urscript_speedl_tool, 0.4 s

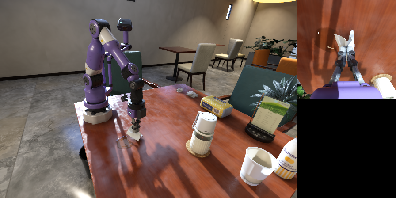R -31 401 482, 0 100 -1, 72 0 69, 2. Camera 447, 3 46 89, 100 -6 0

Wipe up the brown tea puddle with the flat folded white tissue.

speedl(in_tool([0.004, -0.001, 0.000, 0.00, 0.00, 0.02]), a=5)
rq_move(255)
